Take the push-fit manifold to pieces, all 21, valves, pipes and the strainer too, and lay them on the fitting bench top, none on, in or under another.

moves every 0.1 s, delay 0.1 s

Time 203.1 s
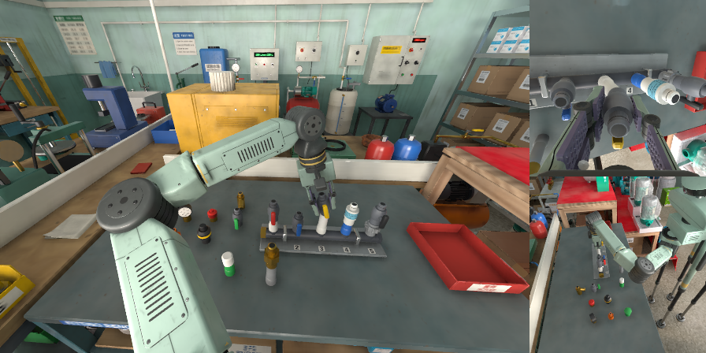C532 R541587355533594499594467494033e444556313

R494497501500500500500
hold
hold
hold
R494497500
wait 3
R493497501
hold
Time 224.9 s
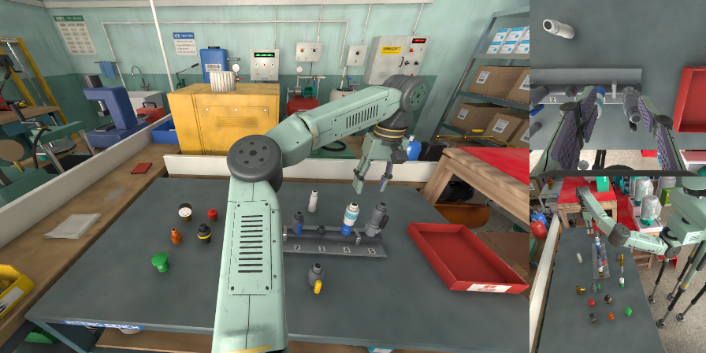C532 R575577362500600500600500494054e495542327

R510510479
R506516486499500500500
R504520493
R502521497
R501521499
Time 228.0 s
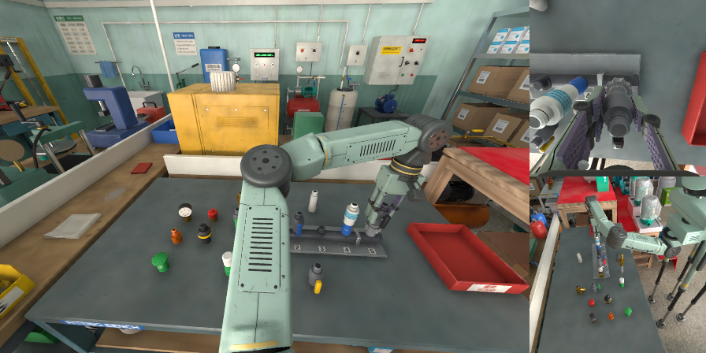C532 R582595352491600500599509494033e501548330

R504498499500500507500
R505498499501500507500
R504498499501501505500
R504498499
hold
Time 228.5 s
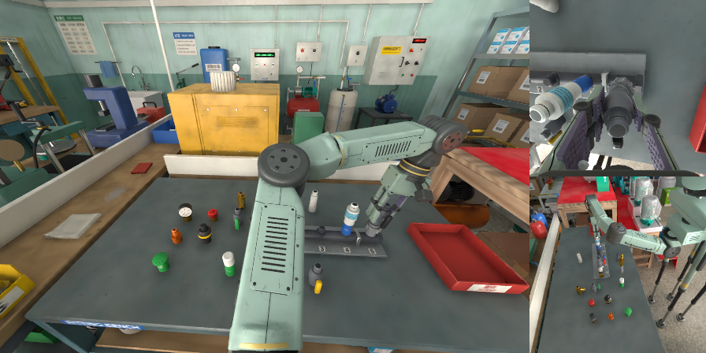C532 R582595352481598500598519494033e508547329

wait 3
R504498499
hold
hold
R504497499
hold
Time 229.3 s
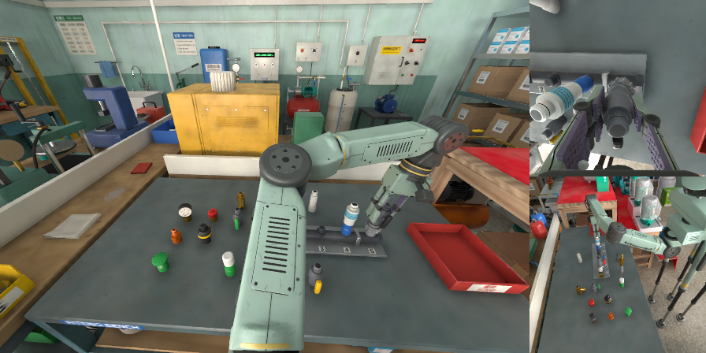C532 R582595352479598500598521494033e508547329

hold
R503496499
hold
R503496498
hold
hold
R503496499
hold
hold
R503495499
hold
R503494499
hold
hold
R503495499
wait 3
R504495499
hold
hold
R503494499
hold
R502494499
hold
hold
R503494498
R503495498
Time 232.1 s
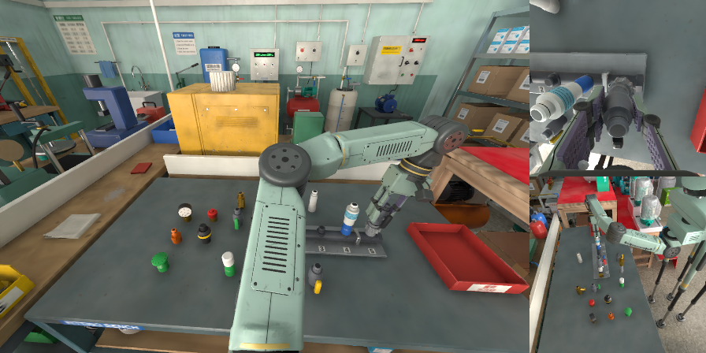C532 R582595352480598500598520494033e508546329

hold
hold
R503494499
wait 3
R500500500
hold
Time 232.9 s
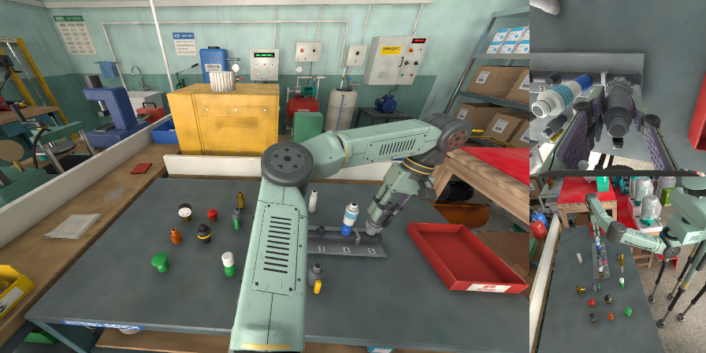C532 R583593352480598501598520493033e509546328

hold
R499501500
R499502500
R499503500
R499503500
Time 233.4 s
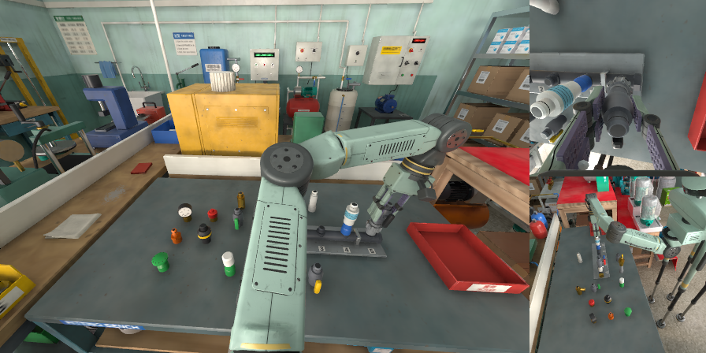C532 R583594352480598501598520493033e509546329

R499503500
hold
R499503500
hold
hold
R498503500
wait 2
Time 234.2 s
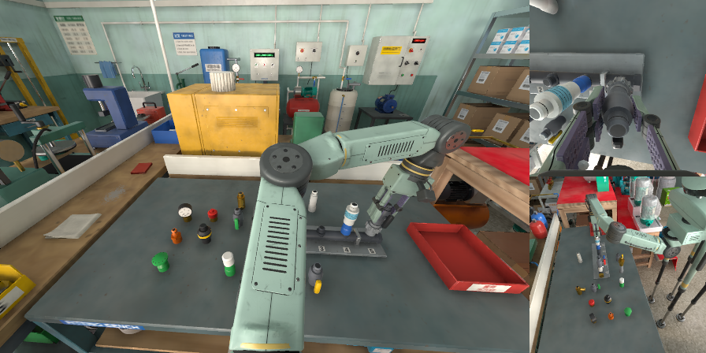C532 R583595352480598501598520493033e508546329

R499503500
hold
hold
R499504500
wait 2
R498504500499499500500
R497504500499499499500
R497504500500500499500
hold
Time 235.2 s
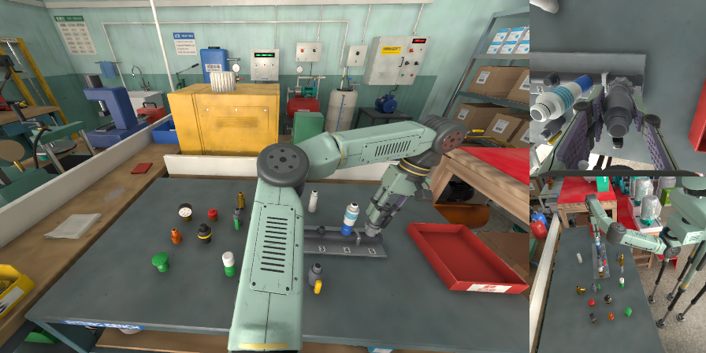C532 R582595352482598500598518494033e507547329

hold
R502502500499500503500
R502501500499500506500
R503501499500500508500
R503500499500500508500
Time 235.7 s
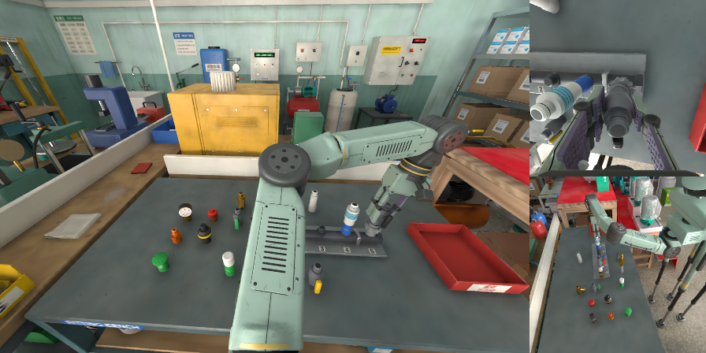C532 R582595352479598500598521494033e508547329

R503499499500501508500
R504498499500501509500
R504497499501501509500
R505497499501501509500
hold
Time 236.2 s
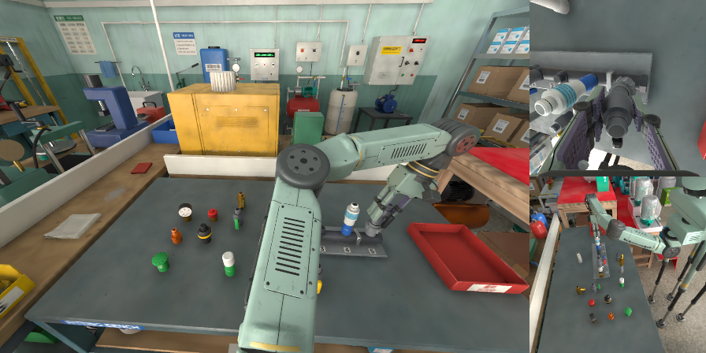C532 R583595352468595500595532494033e516546327

hold
hold
R504497499
R504496499
hold
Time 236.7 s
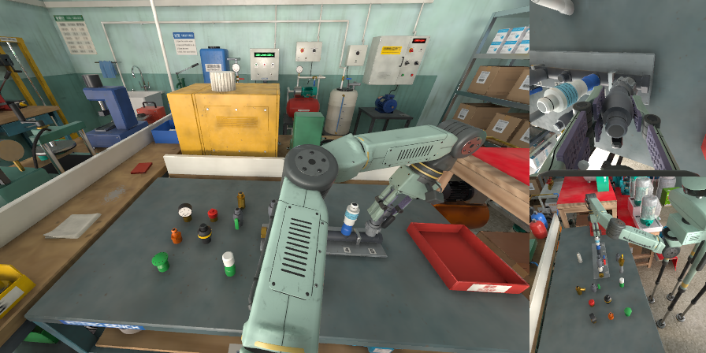C532 R583595352464593500593536494033e519546327

hold
R505497499
hold
hold
R505497499
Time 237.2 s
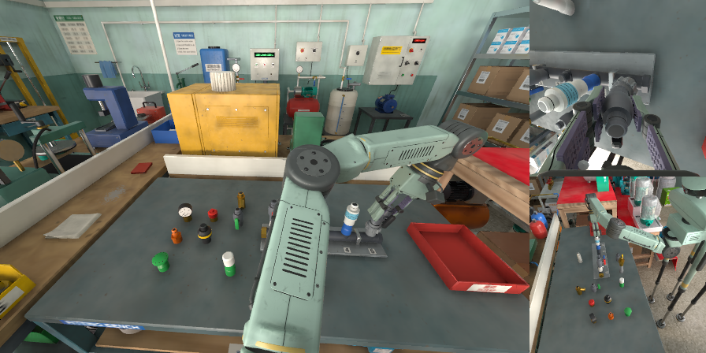C532 R583594352463593500593537494033e520547327

R506497499
hold
hold
R506496499
hold
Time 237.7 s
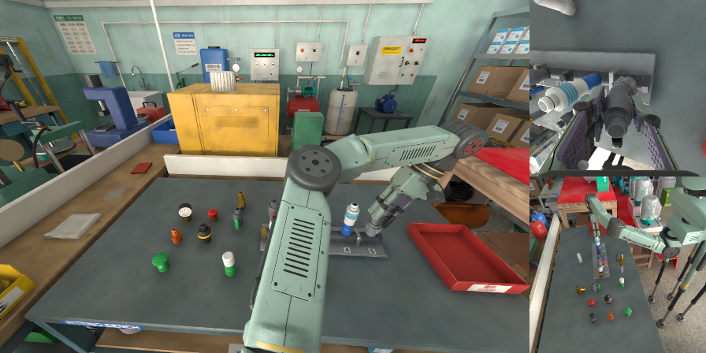C532 R584594352463593500593537494033e520547327

hold
hold
R506496499
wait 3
R505495499
hold
hold
R505496498
hold
R505496498500500499500
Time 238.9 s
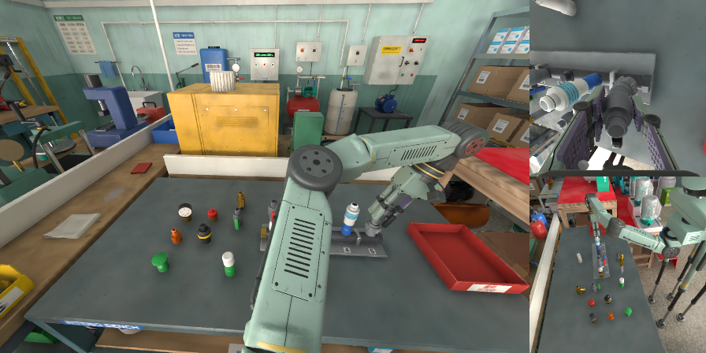C532 R583594352462592501592538494033e520546326

hold
hold
hold
R506496498
hold
hold
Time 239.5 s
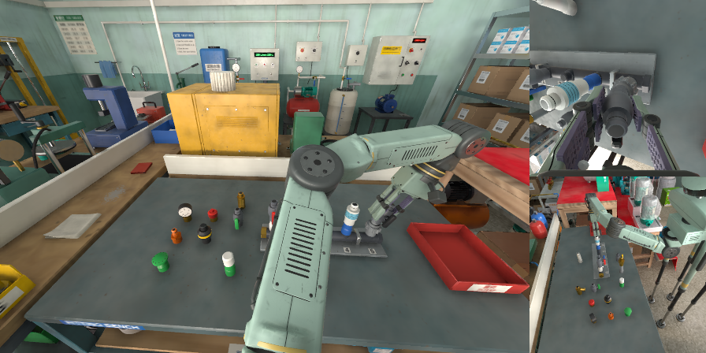C532 R584594352462592500592538494033e521546326

hold
R506496498
hold
hold
R506496498
hold
hold
hold
R507496498
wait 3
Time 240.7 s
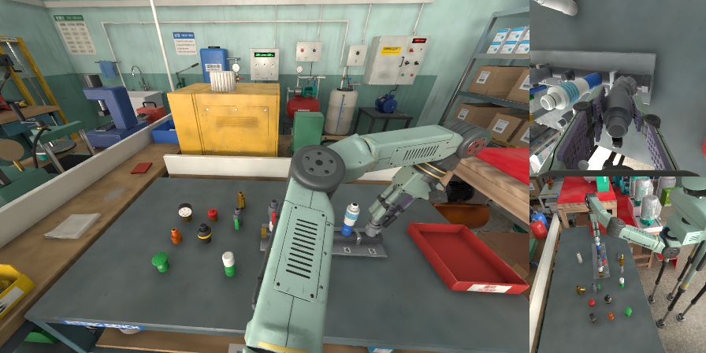C532 R584594352461592500592539494033e522546326

R507496499
hold
R506499499
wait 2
R504499499
R502498499
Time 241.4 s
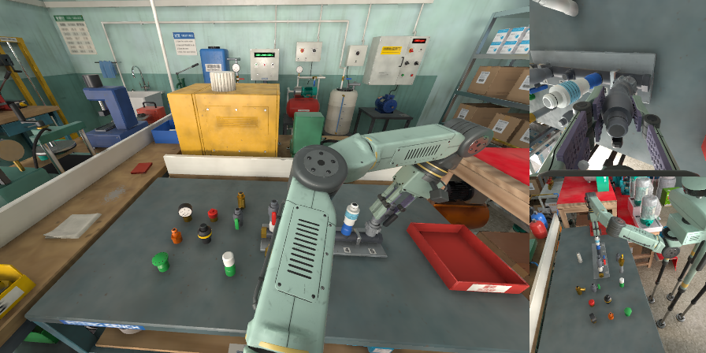C532 R584593352461592500592539494033e522546326

R502497499e497494498
R500495500
R500493499
R500492499
hold
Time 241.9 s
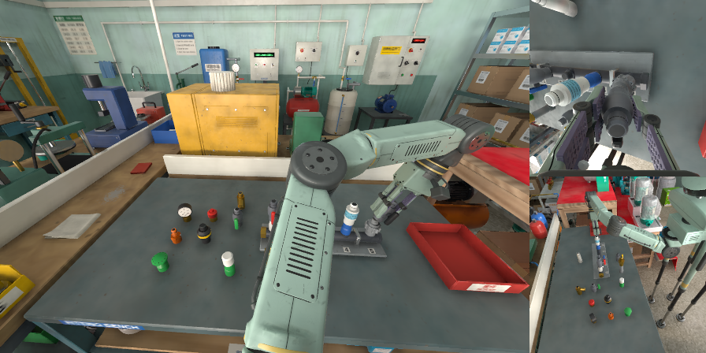C532 R584591352463593500593537494033e521544325

R501498500
hold
hold
R500495500e501492496
R500489500
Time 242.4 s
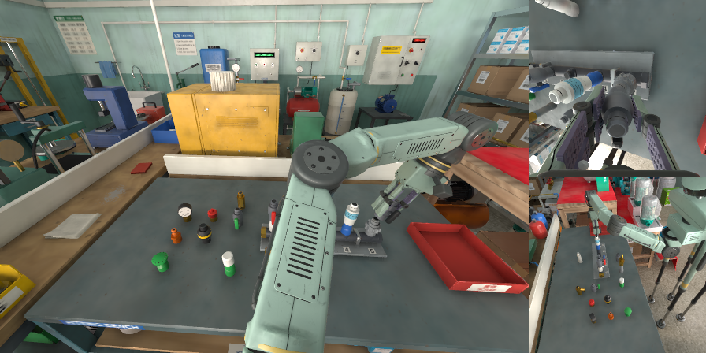C532 R585590352463593501593537494033e522544325

R501486496500500499500
R500487491500500498500e495488495
R496491483500500495500
R493496475500500492500
R490502468499500487500
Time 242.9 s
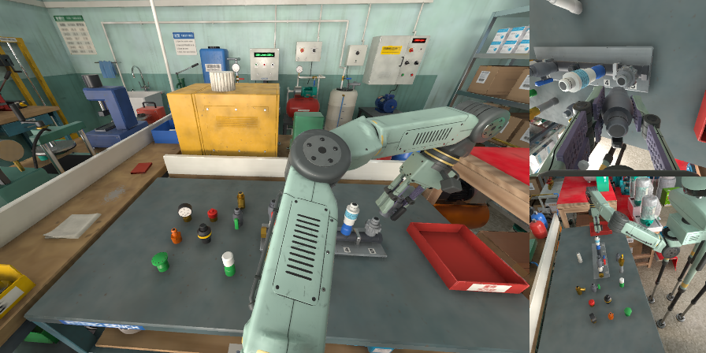C532 R584584347466594501594534494033e518537323

R489505464498500483500e447507510
R489509462498499482500
R491514463498499483500e454522510
R493521468499500488500e469530512
R495527477499500494500
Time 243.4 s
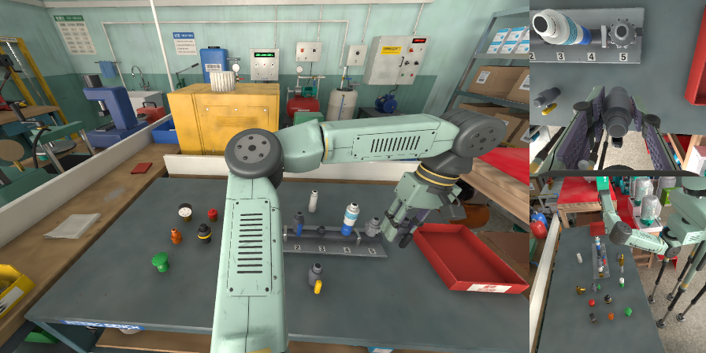C532 R579588328495600501600505494033e493540326

R496530484
R496528489
R497527493
R499524497
R500521499
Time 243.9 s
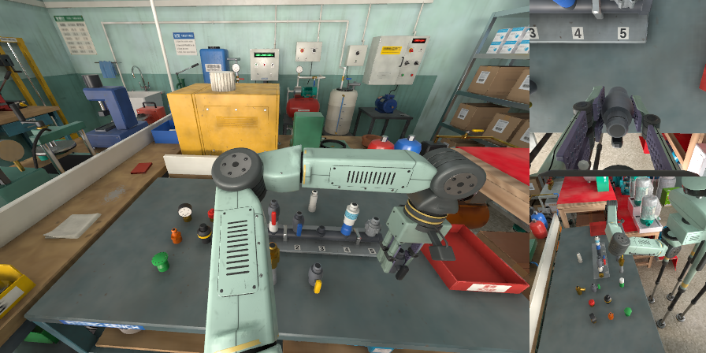C532 R576603320500600500600500494033e487550330

R500519499
R500516499
R500512500
R501509501
R501506501
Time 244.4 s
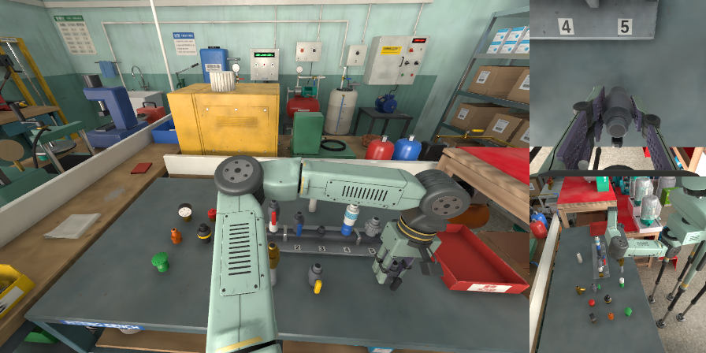C532 R576613320500600500600500494033e487554331

R501503500
R500501500
hold
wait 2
R500501500
R500502499
